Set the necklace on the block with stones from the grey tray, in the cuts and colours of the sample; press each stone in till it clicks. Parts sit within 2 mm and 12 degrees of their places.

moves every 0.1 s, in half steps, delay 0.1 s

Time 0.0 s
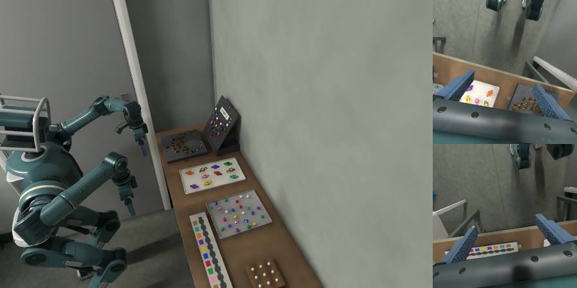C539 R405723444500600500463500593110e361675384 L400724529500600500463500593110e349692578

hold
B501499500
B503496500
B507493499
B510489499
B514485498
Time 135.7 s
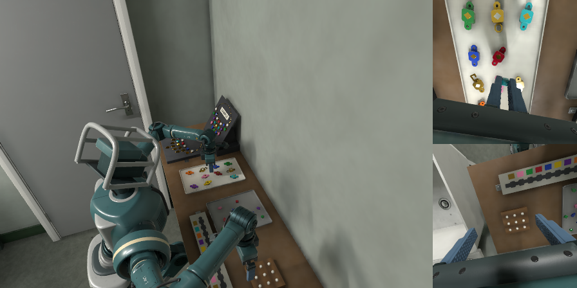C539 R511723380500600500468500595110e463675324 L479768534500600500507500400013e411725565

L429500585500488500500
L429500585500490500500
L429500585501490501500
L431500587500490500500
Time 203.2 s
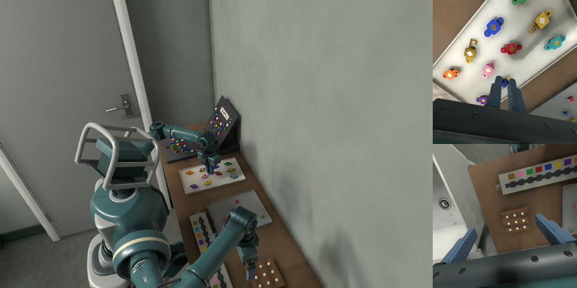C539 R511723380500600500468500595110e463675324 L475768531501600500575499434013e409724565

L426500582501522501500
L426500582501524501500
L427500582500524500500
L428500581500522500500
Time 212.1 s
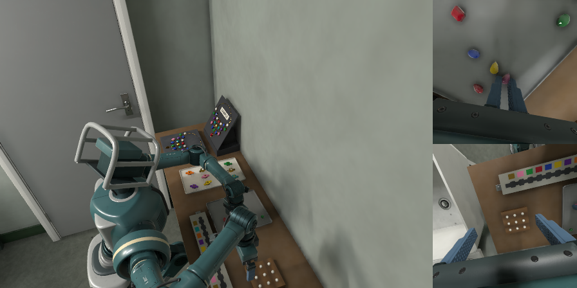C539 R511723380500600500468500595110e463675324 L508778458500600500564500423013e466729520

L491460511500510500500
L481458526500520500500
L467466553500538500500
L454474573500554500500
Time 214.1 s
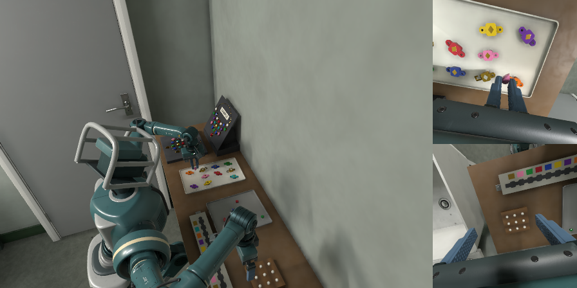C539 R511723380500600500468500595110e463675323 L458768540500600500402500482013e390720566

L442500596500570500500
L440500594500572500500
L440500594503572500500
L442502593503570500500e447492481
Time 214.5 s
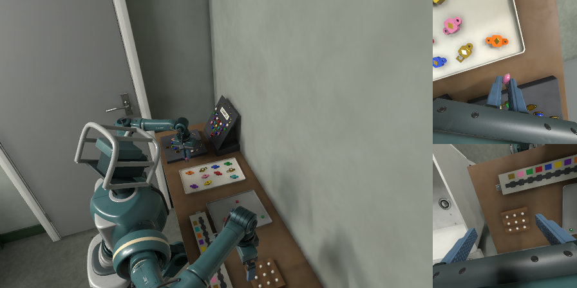C539 R511723380500600500468500595110e463675323 L444768562500600500407500538013e368715561

L443502591501568501500
L448500585500564500500
L461502561501548501500
L476502539503530500500
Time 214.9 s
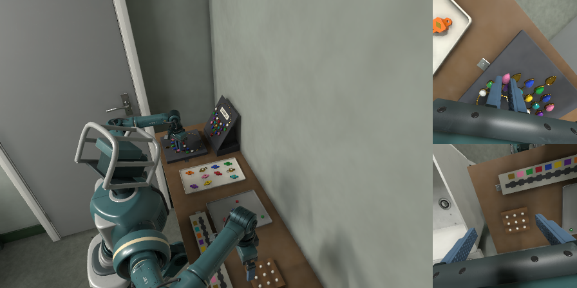C539 R511723380500600500468500595110e463675324 L434768578500600499429501571013e362714559

L489502518501514499500
L496500507500506500500
hold
hold
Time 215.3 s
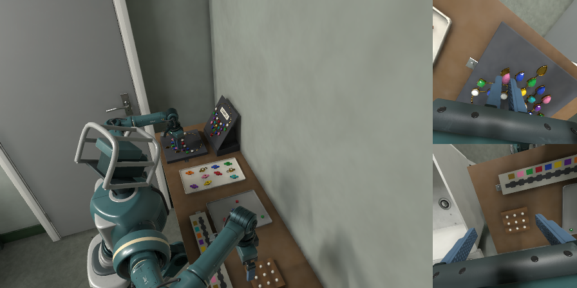C539 R511723380500600500468500595110e463675324 L432768581500600500437500577013e360714558

L501512499500510500500
L501522499500518500500
L501526499500514500500
L500522500
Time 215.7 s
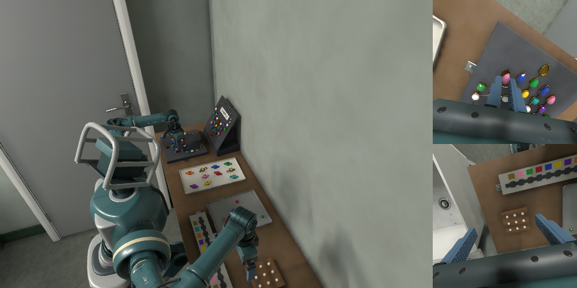C539 R511723380500600500468501595110e463675324 L432772581500600500443500582013e360714558

L500518500
L500514500
L500510500
L500510500
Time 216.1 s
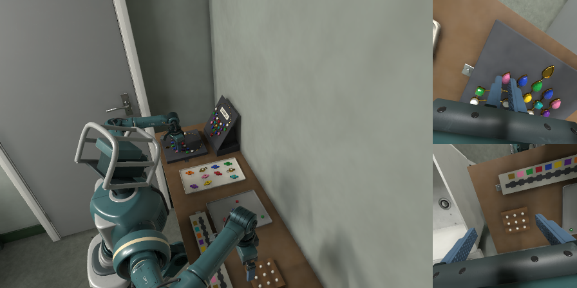C539 R511723380500600500468500595110e463675324 L432774581500600500444500583013e360714558

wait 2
L500506500
L500500500
L500498500
hold
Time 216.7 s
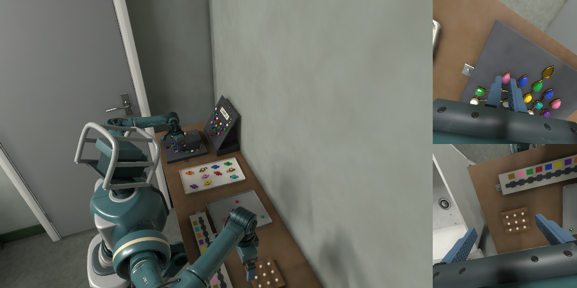C539 R511724380500600500468500595110e463675324 L432774581500600500444500583013e360714558

hold
L500502500
L500504500500500500514
L500504500500500500506
hold
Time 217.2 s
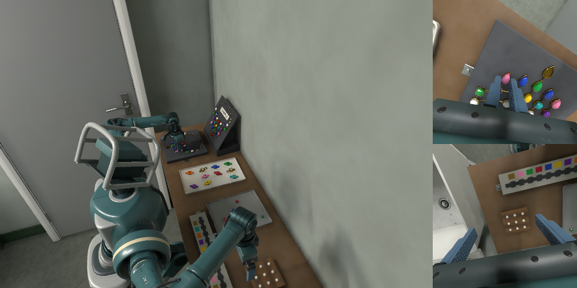C539 R511723380500600500468501595110e463675324 L432775581500600500444500583020e360713558

hold
L500498500
L500484500
L501470499
L507470488500498500500
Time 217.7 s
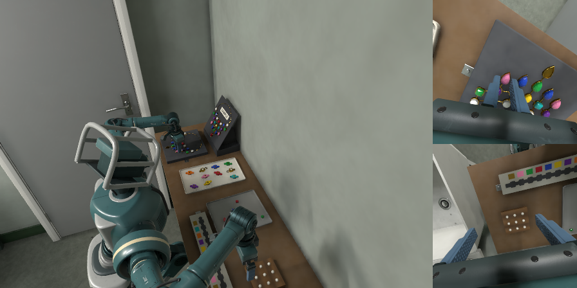C539 R511723380500600500468501595110e463675324 L432772581500600500444500583019e360713558

L515478472500494500504
L529486446500486500500
L544492424500480500500
L551496408499478501500
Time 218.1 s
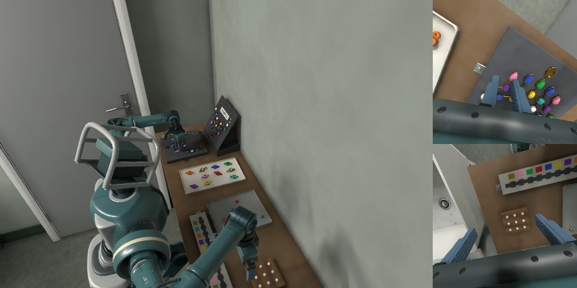C539 R511723380500600500468501595110e463675324 L435768575500600500440500580023e361714558

L553498404499478501500
L554498400500476500500
L553500398500476500500
L553500401499476499500
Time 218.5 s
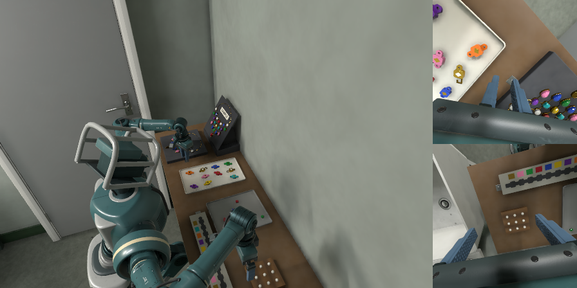C539 R511723380500600500468501595110e463675324 L446768555500600501427499569023e371716563

L553500401497476500500
L554500400497476500500e599514515
L554500400500476500500
L556500401500476500500
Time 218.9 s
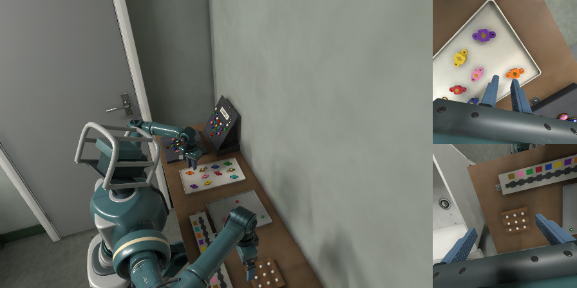C539 R511723380500600499468501595110e463675324 L459768532500600500416500554023e395721566

L554502403497476500500
L554500403499476499500
L553500401500476500500
L554500400500476500500e616504460
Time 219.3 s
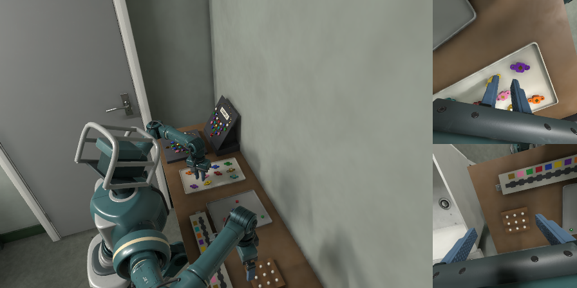C539 R511723380500600499468501595110e463675324 L469768514500600500408500540023e414723564

L554500400500476500500
L554498400499476499500
L554500400499476499500
L554502403499476499500
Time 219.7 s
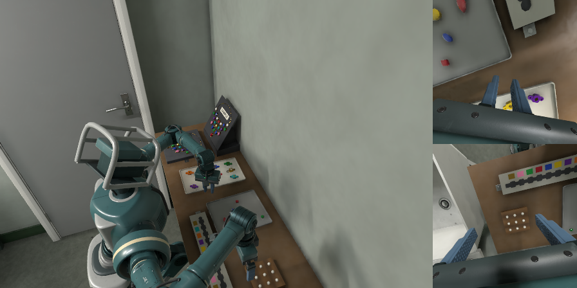C539 R511723380500600499468501595110e463675324 L481768490500600500402500522023e443725550

L556506401499476499500
L551510405499478499500
L547512412500478500500
L536512436500484500500
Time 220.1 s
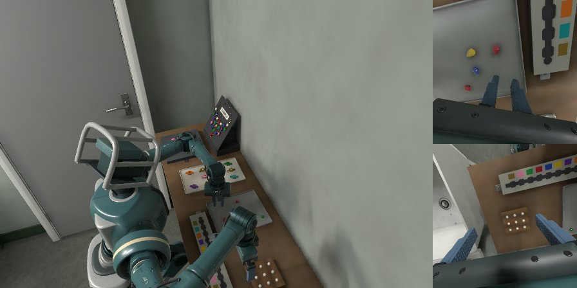C539 R511723380500600499468501595110e463675324 L492769470500600500400500505023e459725534

L524510458499490499500
L511506482
hold
hold
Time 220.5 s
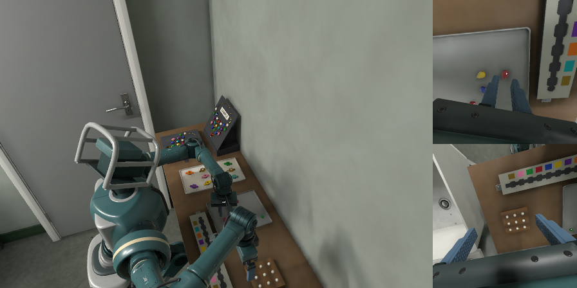C539 R511723380500600500468501595110e463675324 L496771462500600500400500499023e462726528

hold
hold
L500514500500496500500
L500528500500492500500
L499536501
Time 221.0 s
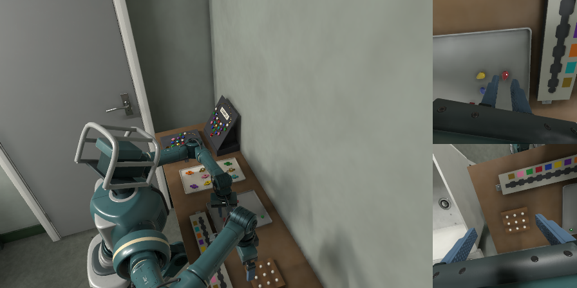C539 R511723380500600500468500595110e463675324 L496773462500600500400500497023e462726529

L500532503
L500524500
L501516499
hold
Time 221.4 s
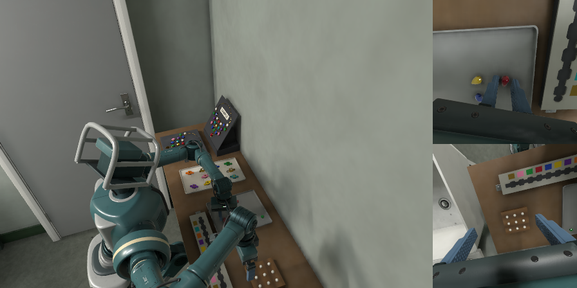C539 R511723380500600500468500595110e463675324 L496779462500600500400500495023e461730529

hold
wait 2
L499498501500500500477
hold
hold
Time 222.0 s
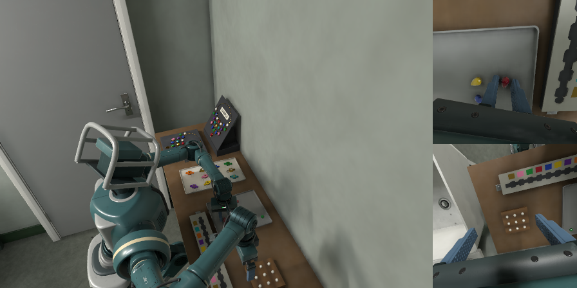C539 R511723380500600500468500595110e463675324 L496779462500600500400500495016e461730529

hold
L500498500
L500486500
L499472501
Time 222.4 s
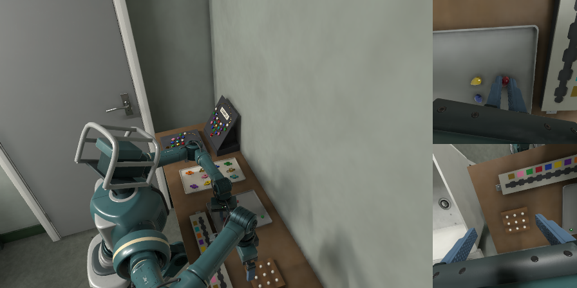C539 R511723380500600500468500595110e463675324 L496778463500600500400500495013e461730529

L494462511500496500500
L485460525500488500500
L470464550500478500500
L454474571500472500500
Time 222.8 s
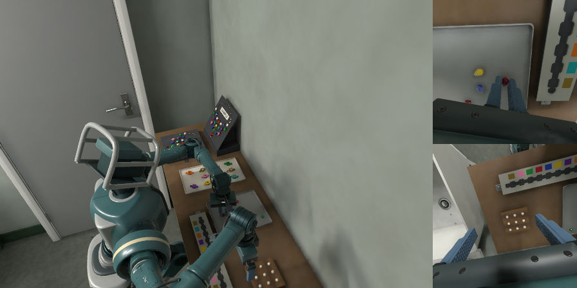C539 R511723380500600500468500595110e463675324 L494771466501600500401501490013e458726534

L446484586501466501500
L443494589500464503500
L442498590500462503500
L440500591500462500500
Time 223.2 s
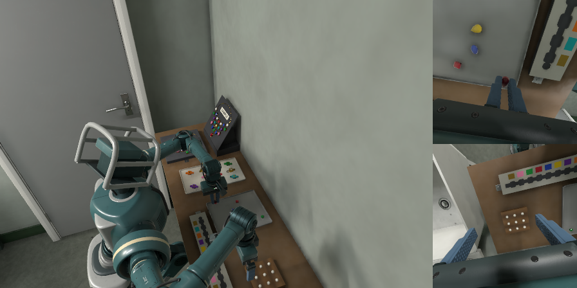C539 R511723380500600500468500595110e463675324 L484768481500600500405500469013e448726546

L442500593500462500500
L442500590501464501500
L443500591500462503500
L443500591500462500500
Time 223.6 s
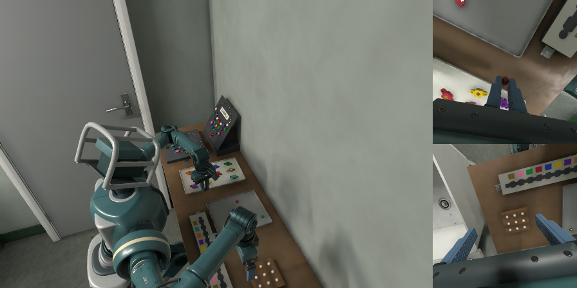C539 R511723380500600500468500595110e463675323 L471768503500600500419500442013e421725562

L440502591500462500500
L442500590501464501500
L443500591501464501500
L442500593500462500500
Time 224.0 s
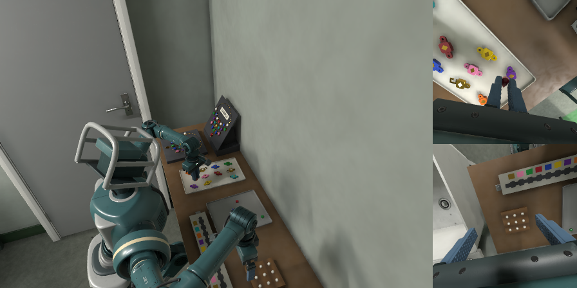C539 R511723380500600500468500595110e463675323 L458768522500600500438500422013e395722566

L442500590500462500500
L443500591500462500500
L443500591500464500500
L442500593501464501500
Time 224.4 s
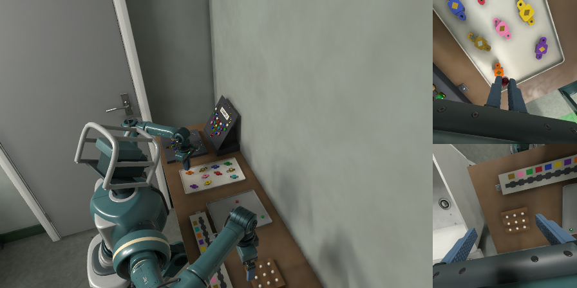C539 R511723380500600500468500595110e463675323 L446768541500600500461500408013e372716563

L440500591501462501500e423486471
L443500591500462500500
L443500591500462500500
L442500590500464500500
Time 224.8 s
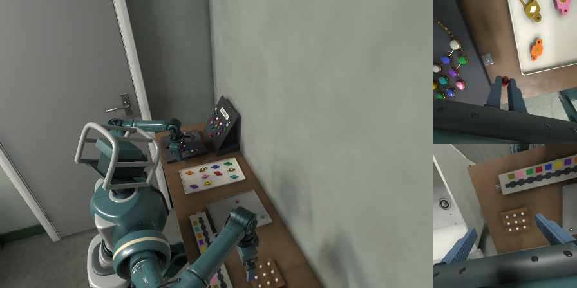C539 R511723380500600500468500595110e463675324 L434768560500600499488500401013e358713556

L442500593501464501500
L442502593501462501500
L445502587500464500500e478496485
L449502580501466499500e485500490
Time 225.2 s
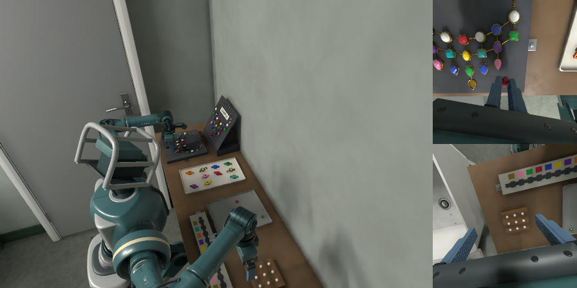C539 R511723380500600500468500595110e463675324 L422768580500600500515500401013e352711552

L463502560501476501500e493502496
L476502539501484501500
L489502518
hold
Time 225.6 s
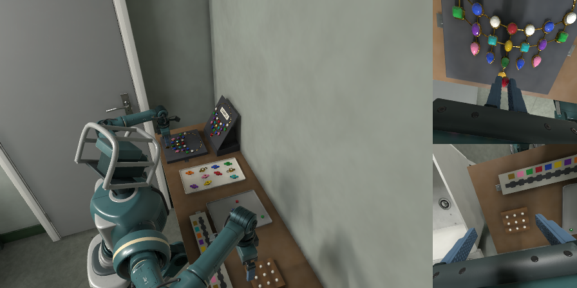C539 R511724380500600500468500595110e463675324 L415768591500600500530500405013e351711552

L500500500500500500500
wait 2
L499510499
L497522497500498500500
L497524497
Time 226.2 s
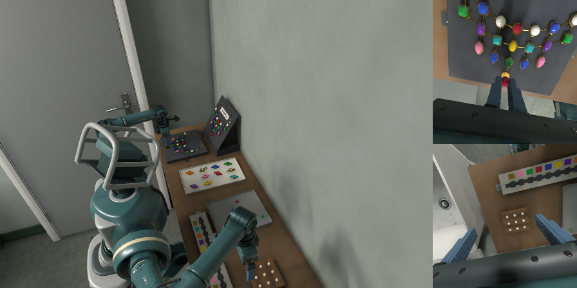C539 R511723380500600500468500595110e463675324 L415769591500600500530500405013e351711552

L499520499
L500516500
L500514500
L500510500
